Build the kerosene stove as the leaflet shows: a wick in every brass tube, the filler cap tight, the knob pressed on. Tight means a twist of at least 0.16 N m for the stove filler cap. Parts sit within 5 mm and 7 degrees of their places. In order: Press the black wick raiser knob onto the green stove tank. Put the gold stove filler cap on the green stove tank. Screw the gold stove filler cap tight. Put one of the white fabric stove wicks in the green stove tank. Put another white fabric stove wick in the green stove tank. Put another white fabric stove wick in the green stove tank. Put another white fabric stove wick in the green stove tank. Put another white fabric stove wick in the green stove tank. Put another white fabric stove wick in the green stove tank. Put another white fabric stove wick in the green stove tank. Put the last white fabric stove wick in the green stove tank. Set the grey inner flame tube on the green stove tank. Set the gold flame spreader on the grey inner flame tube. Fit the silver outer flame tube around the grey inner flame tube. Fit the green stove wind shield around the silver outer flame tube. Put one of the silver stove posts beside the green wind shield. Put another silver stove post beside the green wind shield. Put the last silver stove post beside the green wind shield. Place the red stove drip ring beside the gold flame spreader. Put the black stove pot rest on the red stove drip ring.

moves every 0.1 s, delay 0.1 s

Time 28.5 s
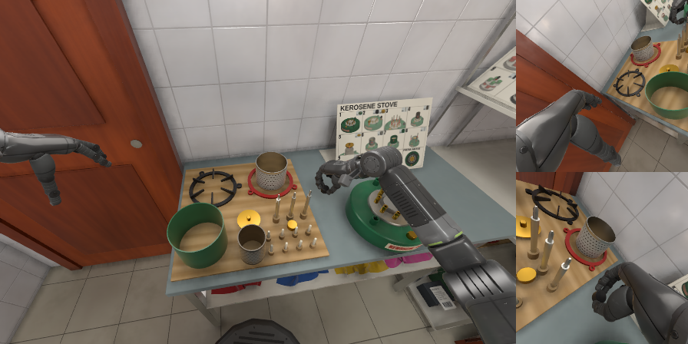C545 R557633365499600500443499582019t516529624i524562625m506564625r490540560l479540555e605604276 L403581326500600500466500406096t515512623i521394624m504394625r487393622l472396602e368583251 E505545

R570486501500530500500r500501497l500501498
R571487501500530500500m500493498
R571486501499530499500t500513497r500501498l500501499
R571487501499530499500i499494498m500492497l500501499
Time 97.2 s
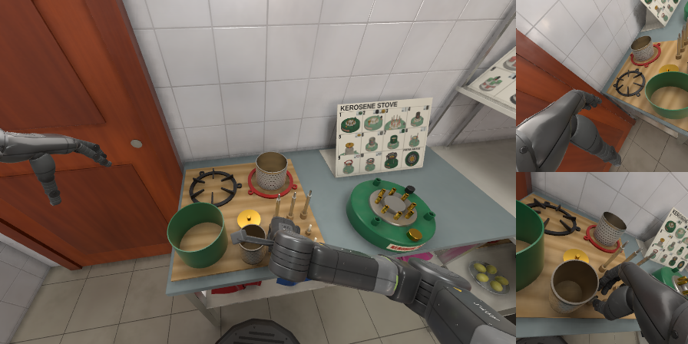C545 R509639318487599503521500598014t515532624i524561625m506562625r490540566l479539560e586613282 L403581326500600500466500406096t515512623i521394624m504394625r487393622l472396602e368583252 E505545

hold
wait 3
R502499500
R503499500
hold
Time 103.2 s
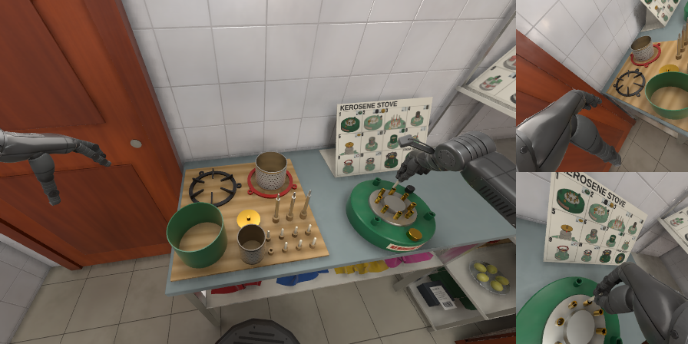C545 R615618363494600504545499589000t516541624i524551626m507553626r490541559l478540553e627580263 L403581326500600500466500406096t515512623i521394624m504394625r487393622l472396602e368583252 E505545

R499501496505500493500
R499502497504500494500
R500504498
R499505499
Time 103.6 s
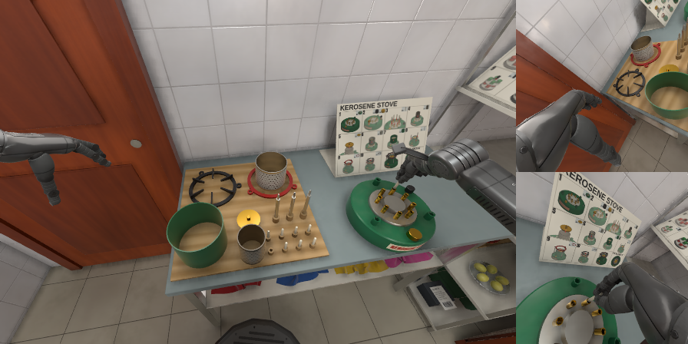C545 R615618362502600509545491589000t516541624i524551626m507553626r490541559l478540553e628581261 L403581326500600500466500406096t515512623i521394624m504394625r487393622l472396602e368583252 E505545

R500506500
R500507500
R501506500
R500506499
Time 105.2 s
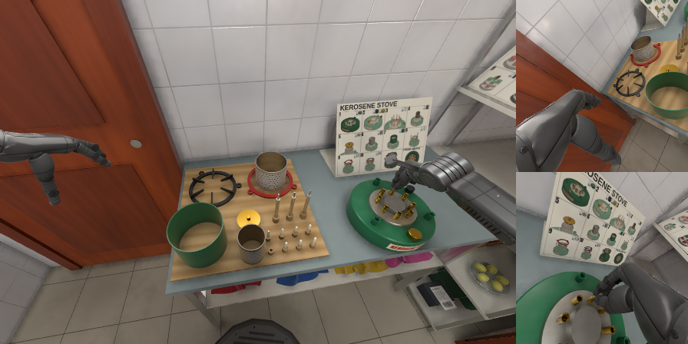C545 R615626362504599510545490589000t516541624i524551626m507553626r490541559l478540553e627583260 L403581326500600500466500406096t515512623i521394624m504394625r487393622l472396602e368583252 E505545

Rt499493500i501508500m500507499r500499504l501499505
Rt499491500i502513501m500509500r500499503l500499505
Ri500509500m500508501r500500502l500499504
Rr500500502l500500502
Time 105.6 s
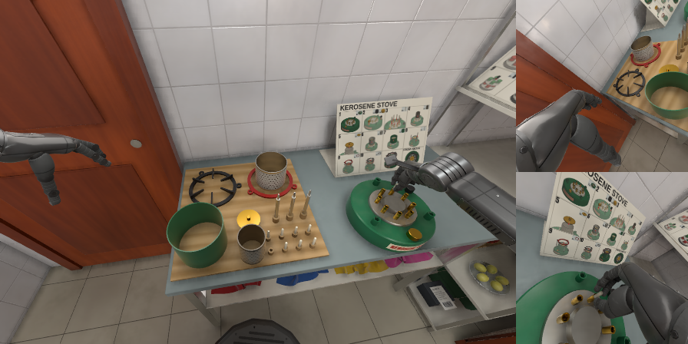C545 R615627362504599510545490589012t515534624i525561626m506560625r490540562l478539558e627583260 L403581326500600500466500406096t515512623i521394624m504394625r487393622l472396602e368583252 E505545

Ri499500499m500501500r500500502
Ri499499500r500500502
R500493500m500499500r500500502
R499481500i500499500
R495474498500499500500
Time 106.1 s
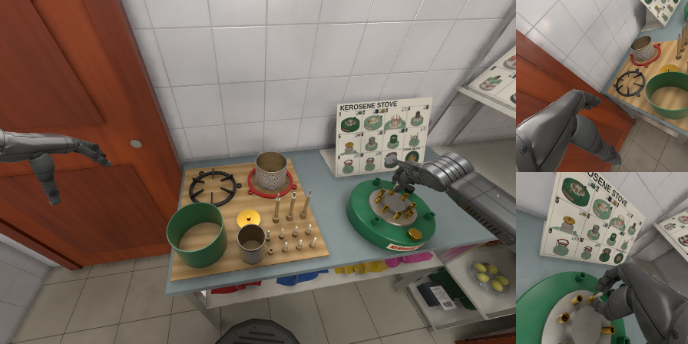C545 R615626362504599510545490589016t515532624i523562626m506562625r490540565l478539559e627583260 L403581326500600500466500406096t515512623i521394624m504394625r487393622l472396602e368583252 E505545

R489476494500498500500
R477486489499493500500
R463496483499487500500
R449504477498481500500e504497491
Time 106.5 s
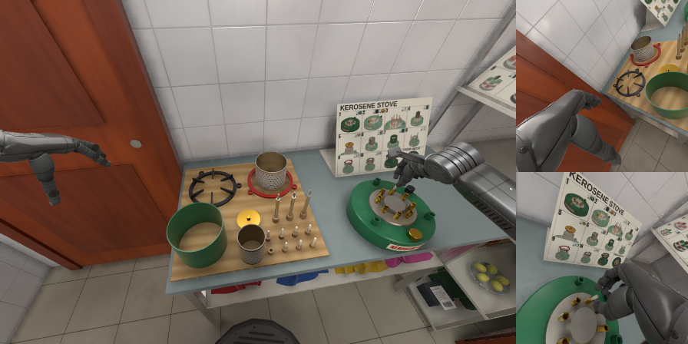C545 R611618360504599510542490590015t515532624i524562625m506562626r490540566l478539559e628581260 L403581326500600500466500406096t515512623i521394624m504394625r487393622l472396602e368583252 E505545

R438508472498478500500e503499492
R433509470497477500500
R431510469497476500500
R430509469497476500500
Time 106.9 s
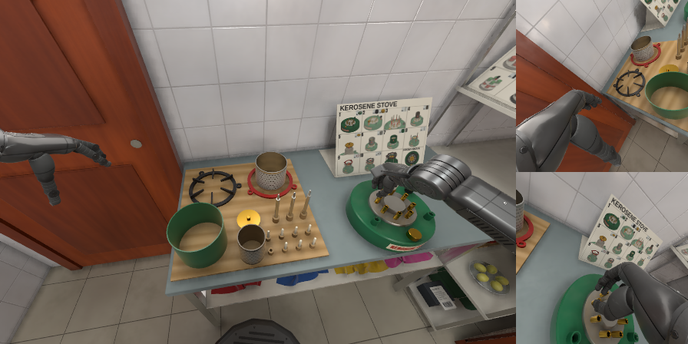C545 R592620352502600509521491597015t515532624i524562625m506562626r490540566l478539559e629581257 L403581326500600500466500406096t515512623i521394624m504394625r487393622l472396602e368583252 E505545

R430510469497476500500
R431510469497477500500
R431510469497477500500
R431509470498477500500e481518522
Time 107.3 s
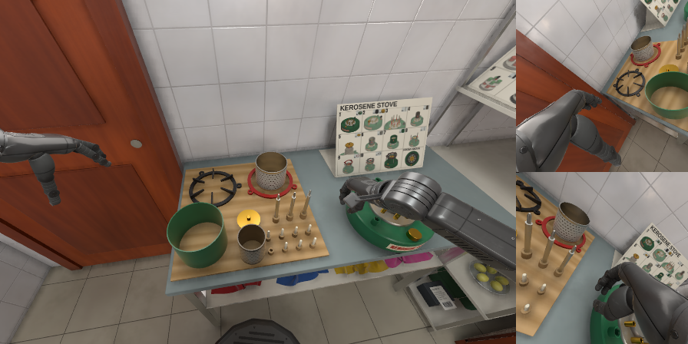C545 R563624339501600505486495599015t515532624i524562625m506562626r490540566l478539559e626586261 L403581326500600500466500406096t515512623i521394624m504394625r487393622l472396602e368583252 E505545

R431509470498476500500
R433508470498476500500
R439508472497478500500
R450510477498482500500
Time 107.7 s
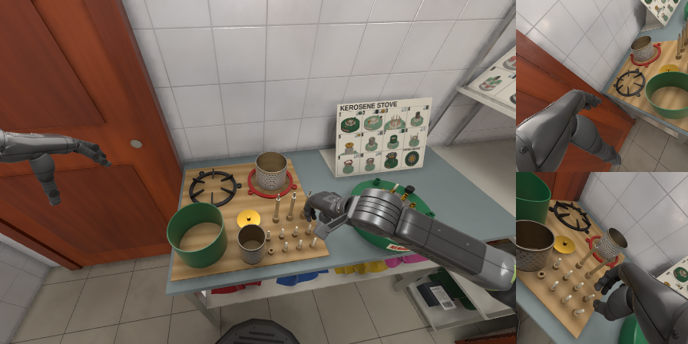C545 R537628327501600502457498590015t515532624i524562625m506562626r490540566l478539559e617594269 L403581326500600501466500406096t515512623i521394624m504394625r487393622l472396602e368583252 E505545

R464514484498488500500
R479519490499493500500
R491523495
R498520498
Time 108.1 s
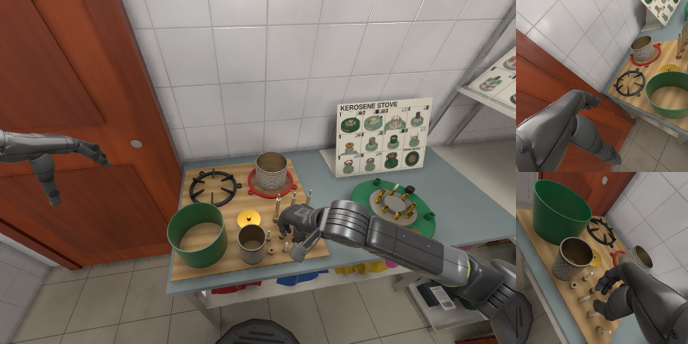C545 R521633320501600500441501581015t515532624i524562625m506562626r490540566l478539559e609600275 L403581326500600500466500406096t515512623i521394624m504394625r487393622l472396602e368583252 E505545

R501512500
R501503500
hold
hold
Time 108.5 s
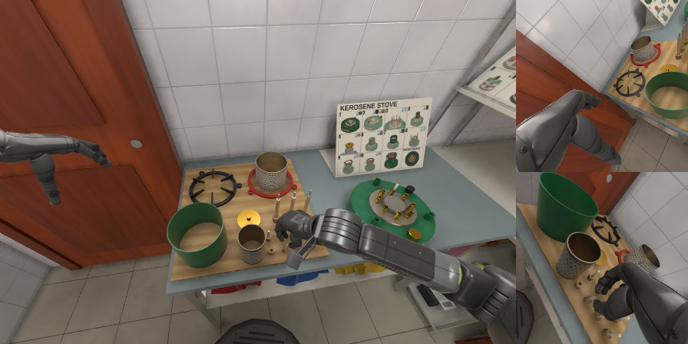C545 R520639320501600500440500580015t515532624i524562625m506562626r490540566l478539559e608603273 L403581326500600501466500406096t515512623i521394624m504394625r487393622l472396602e368583252 E505545

hold
hold
R502499500
hold
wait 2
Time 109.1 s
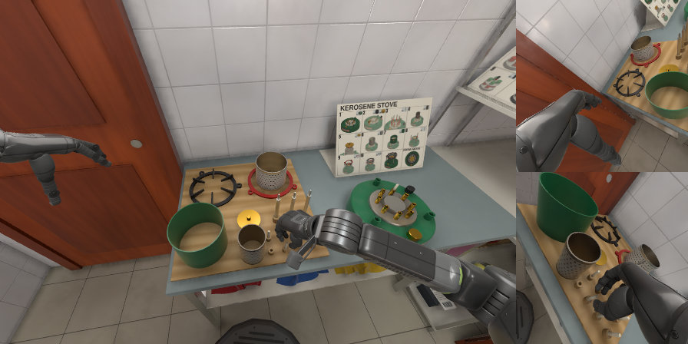C545 R521638319501600500440500580015t515532624i524562625m506562626r490540566l478539559e608602273 L403581326500600500466500406096t515512623i521394624m504394625r487393622l472396602e368583252 E505545

R501505501500500501500
R502510501
R502514501
R501512500
R501508500
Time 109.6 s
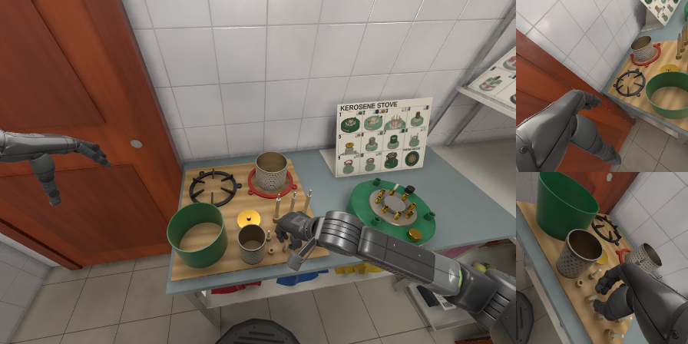C545 R521641320500600500440500580015t515532624i524562625m506562626r490540566l478539559e609603272 L403581326500600500466500406096t515512623i521394624m504394625r487393622l472396602e368583252 E505545

Rt500502500i500497500m500497500
R501500500t500504500i500495500m500494500
Ri500495500
Rt500504500i500494500m500494500
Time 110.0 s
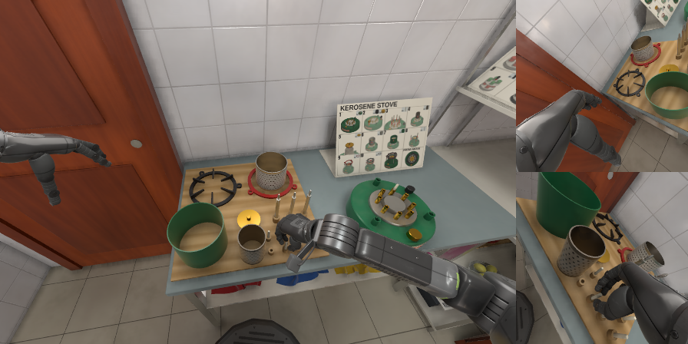C545 R521644320500600500440500580011t515533624i524559626m506559626r490540566l478539559e608604271 L403581326500600501466501406096t515512623i521394624m504394625r487393622l472396602e368583252 E505545

Rt500504500i500495500m500494500
Ri500494500m500495500
R501498500t500504500
R501488500t500502499i499498499m500498499
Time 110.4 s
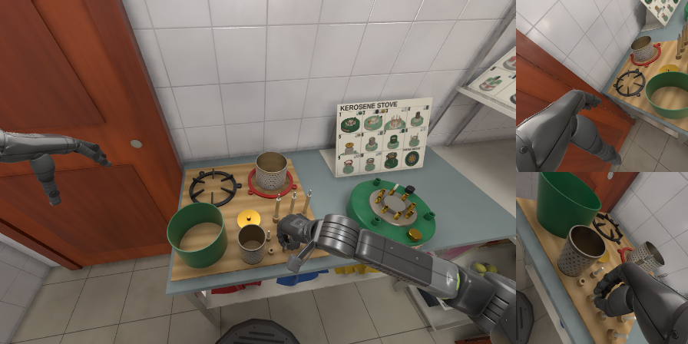C545 R521644320500600500440500580001t515537624i524553626m506552626r490540566l478539559e608604271 L403581326500600500466500406096t515512623i521394624m504394625r487393622l472396602e368583252 E505545

R502476501t501506498i498497498m500497498r500500498l501500498
R507465503r500500497e507483511
R515463505500501500500t501507498i499496499m500496498l501500497
R527468510500507500500r500500497
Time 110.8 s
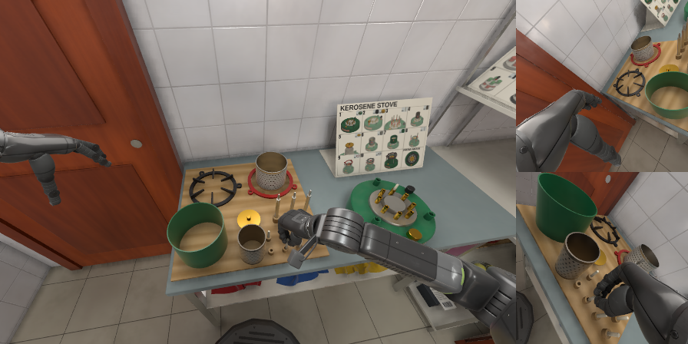C545 R521636320500600500440500580000t515538624i523552625m506551625r490540564l479539558e609601273 L403581326500600501466501406096t515512623i521394624m504394625r487393622l472396602e368583252 E505545

R538477513499514500500r500500497l500500498
R552483518499520500500l500500498
R561486522500522501500
R567487524500523500500r500501498l500501498
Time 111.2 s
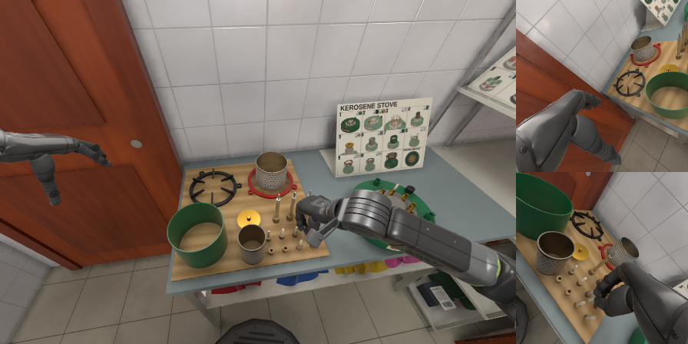C545 R532627324500600500450500587000t515538624i524552626m507551625r490540561l479539555e617594271 L403581326500600500466500406096t515512623i521394624m504394625r487393622l472396602e368583252 E505545

R569487525500523500500
R569487525500522500500
R569487525500522500500r500501499l500501499e518476480
R569487525500522500500e514478484
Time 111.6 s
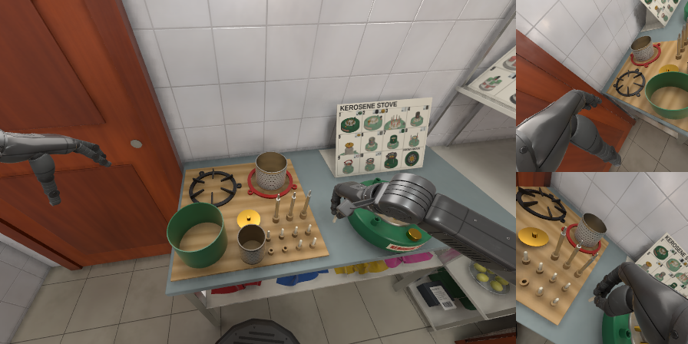C545 R559622334499600500481500598000t515538624i524552626m507551625r490541559l478540553e626585261 L403581326500600501466501406096t515512623i521394624m504394625r487393622l472396602e368584252 E505545

R569486525500523499500e511481488
R570487525500523499500
R569487525500523499500
R569487525500523500500
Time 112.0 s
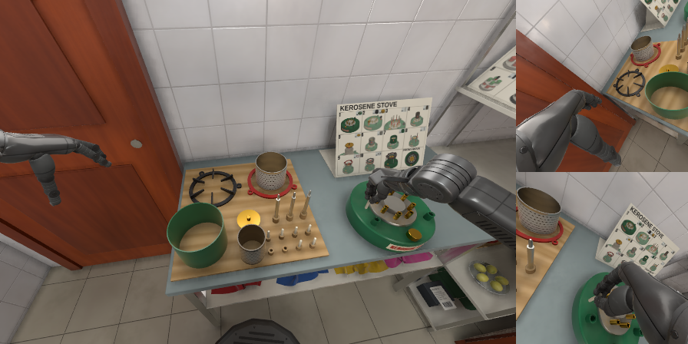C545 R585617344499600500511500599000t515538624i524552626m507551625r490542558l478541553e630578256 L403581326500600501466501406096t515512623i521394624m504394625r487393622l472396602e368584252 E505545

R567487524500523500500
R562488522501522499500
R553491520501520499500
R539499514500514499500
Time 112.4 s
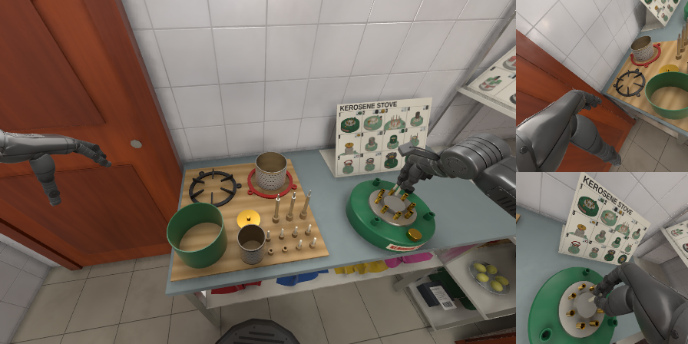C545 R611612353499600500539500592000t515538624i524552626m507551625r490542558l478541553e630576257 L403581326500600501466500406096t515512623i521394624m504394625r487393622l472396602e368584252 E505545

R526507510500508500500
R514516505
R506519502
R502515500
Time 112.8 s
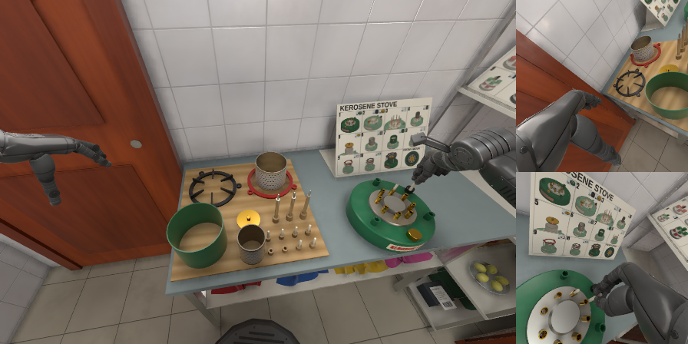C545 R622613357499600500551501586000t515539624i524552626m507551625r490542558l478541553e629577260 L403581326500600500466500406096t515512623i521394624m504394625r487393622l472396602e368584252 E505545

hold
R500501500
hold
hold
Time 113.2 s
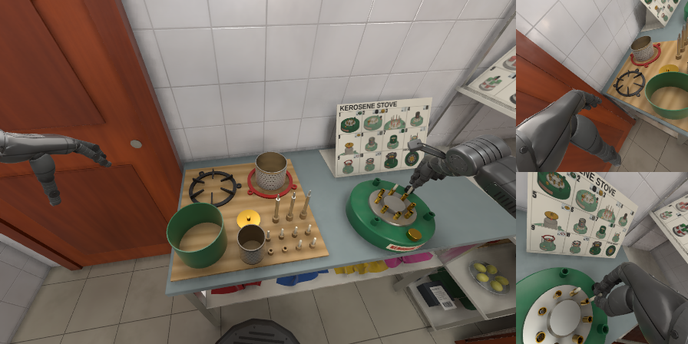C545 R623618357499600500551500586000t515539624i524552626m507551625r490542558l478541553e629578259 L403581326500600500466500406096t515512623i521394624m504394625r487393622l472396602e368584252 E505545

hold
hold
R499499500
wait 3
R500500499
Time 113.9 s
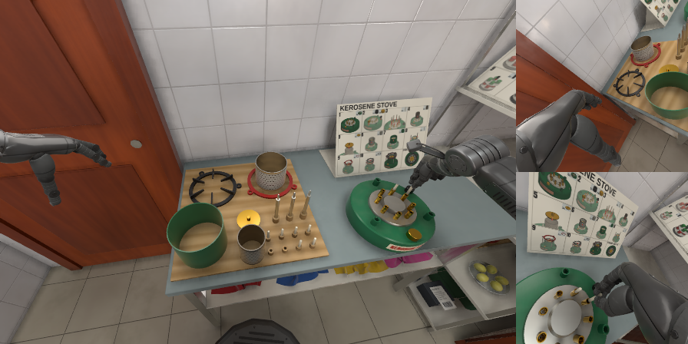C545 R623618357499600500551500586000t515539624i524552626m507551625r490542558l478541553e629578259 L403581326500600500466500406096t515512623i521394624m504394625r487393622l472396602e368584252 E505545

R500501498503500500500
R500503496505500500500
R500504496505500500500
R500504498
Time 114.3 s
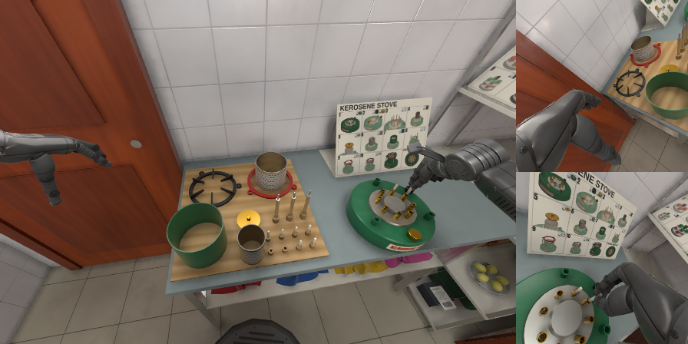C545 R623619357500600504551497586000t515539624i524552626m507551625r490542558l478541553e630578257 L403581326500600500466500406096t515512623i521394624m504394625r487393622l472396602e368584252 E505545

R500505499
R500506500
R500507500
R500507500
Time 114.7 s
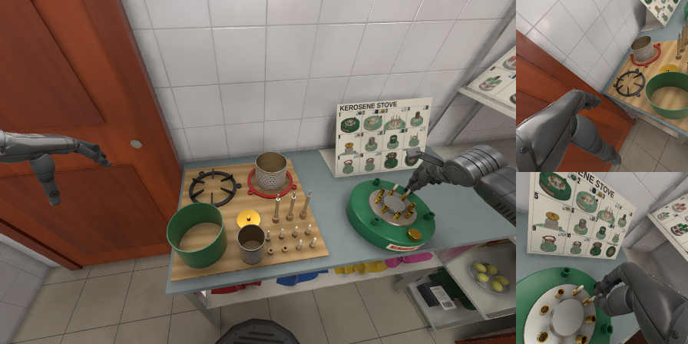C545 R622621356499600506551495586000t515539624i524552626m507550625r490542558l478541553e630578256 L403581326500600500466500406096t515512623i521394624m504394625r487393622l472396602e368584252 E505545

R500506500
R500506500
R500506500
R500506500
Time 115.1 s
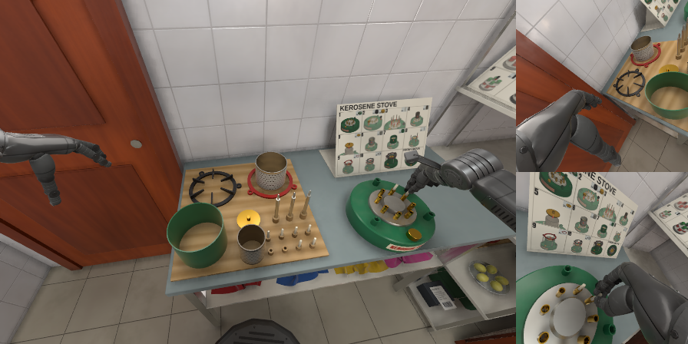C545 R623624357499600506551495586000t515539624i524552626m507550625r490542558l478541553e630579256 L403581326500600500466500406096t515512623i521394624m504394625r487393622l472396602e368584252 E505545

R500506500
R500506500
R500506499
hold
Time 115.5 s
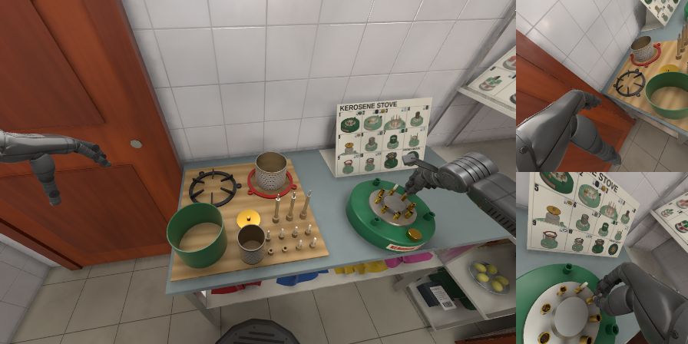C545 R622626357499600506551495586000t515539624i524552626m507550625r490542558l478541553e629580256 L403581326500600500466500406096t515512623i521394624m504394625r487393622l472396602e368584252 E505545

hold
R500500500
hold
hold
hold
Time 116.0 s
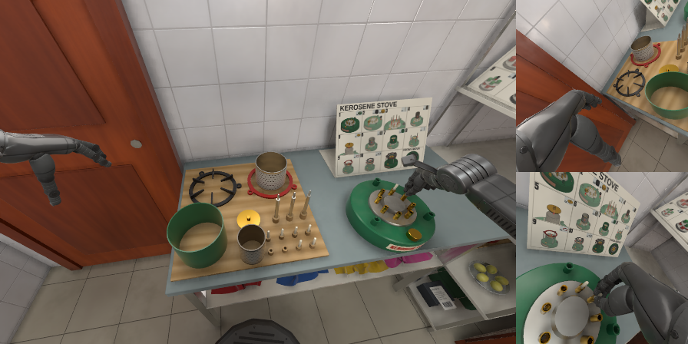C545 R623627357499600506551495586000t515539624i524552626m507550625r490542558l478541553e629581256 L403581326500600500466500406096t515512623i521394624m504394625r487393622l472396602e368584252 E505545

hold
Rt500503499i500500499m499500499r500500502l501500501
Rt500497500i500505500m500507500r500499504l501498503
Rt500494500i501509500m500511500l501498506
Rt500493501i501509500m500510501
Ri500506500m500507501r500500502l500500504
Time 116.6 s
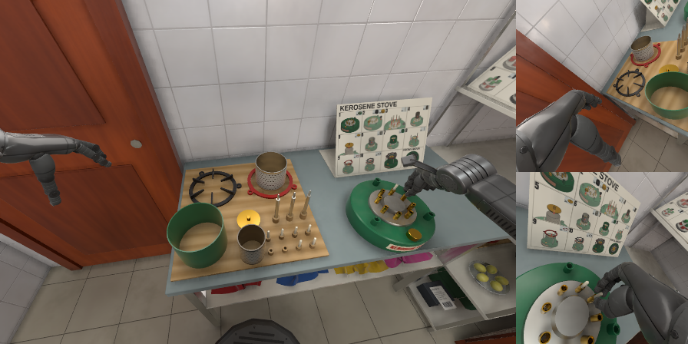C545 R622627356499600506551495586005t515536624i524556626m506556625r490541562l479539556e629581256 L403581326500600500466500406096t515512623i521394624m504394625r487393622l472396602e368584252 E505545

Rt500498500m500502500r500500502l500500502
Rr500500502
R500497500r500500502
R499488500e503492500
R498478499e504489499
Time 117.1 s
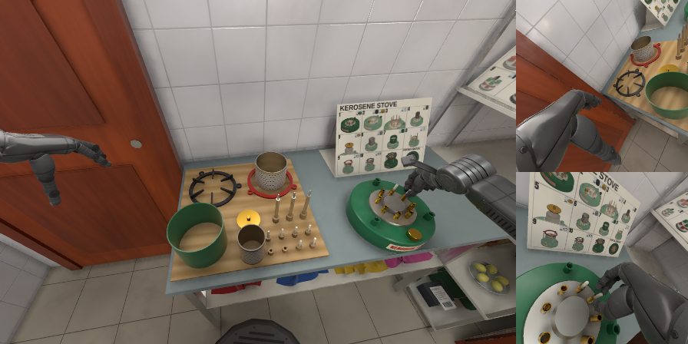C545 R622627356499600506551496586015t515532624i524562626m506562625r490541565l479539560e629581256 L403581326500600500466500406096t515512623i521394624m504394625r487393622l472396602e368584252 E505545

R492475496500499500500r500500501
R484480493500498500500
R471490489500493500500
R459499484499488500500
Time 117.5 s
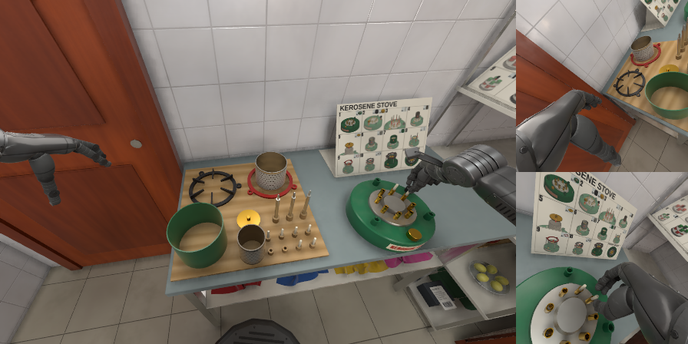C545 R619619355499600506550495586015t515532624i524562626m506562625r490541566l479539560e631577255 L403581326500600500466500406096t515512623i521394624m504394625r487393622l472396602e368583252 E505545

R445506479499485500500
R438508476499484499500
R433510474499483499500
R432510474498483499500
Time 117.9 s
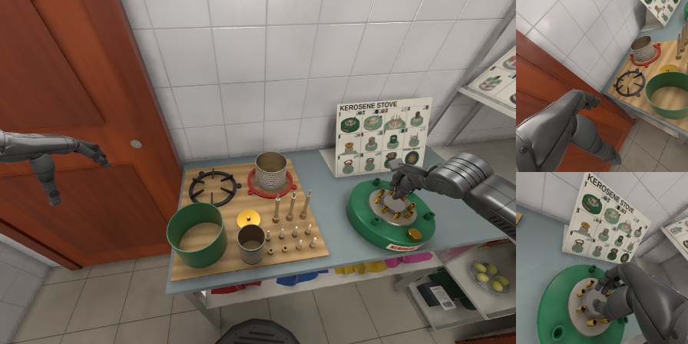C545 R601620348499600505535495594015t515532624i524562626m506562625r490541566l479539560e631578253 L403581326500600500466500406096t515512623i521394624m504394625r487393622l472396602e368583252 E505545

R431510474498483500500
R433509475498483500500
R433510474498483500500e487518517
R433509475499483500500e484520521
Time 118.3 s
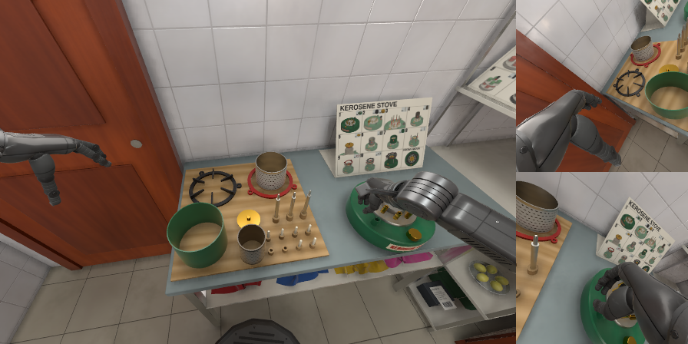C545 R575624338500600503513497599015t515532624i524562626m506562625r490541566l479539560e628583256 L403581326500600500466500406096t515512623i521394624m504394625r487393622l472396602e368583252 E505545

R433509475499483500500
R433509474498483500500
R439508476498483499500
R445509479499484499500
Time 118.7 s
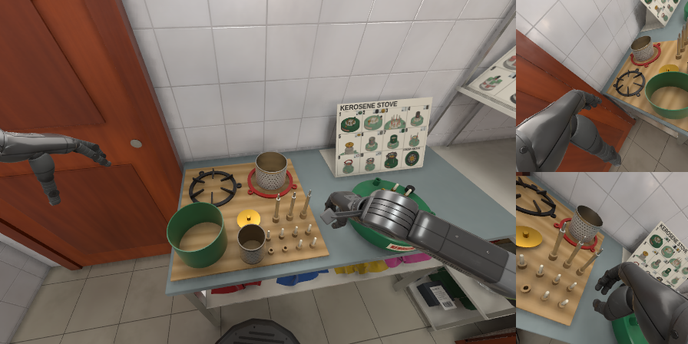C545 R553627330500600502494498600015t515532624i524562626m506562625r490541566l479539560e621592265 L403581326500600500466500406096t515512623i521394624m504394625r487393622l472396602e368583252 E505545

R459513485499489500500
R472518489499494500500
R487522493
R495522497500499500500
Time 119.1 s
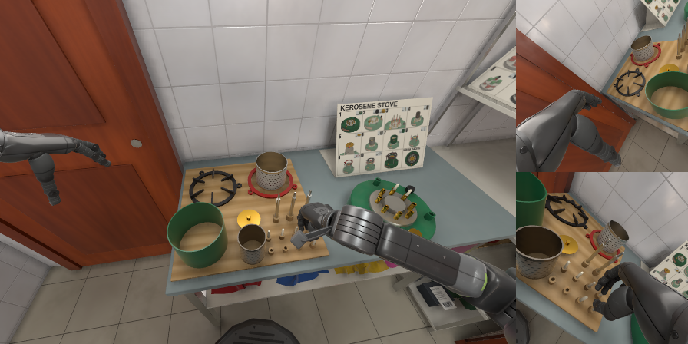C545 R533632322501600500475500597015t515532624i524562626m506562625r490541566l479539560e612600271 L403581326500600500466500406096t515512623i521394624m504394625r487393622l472396602e368583252 E505545

R500515499
hold
hold
hold
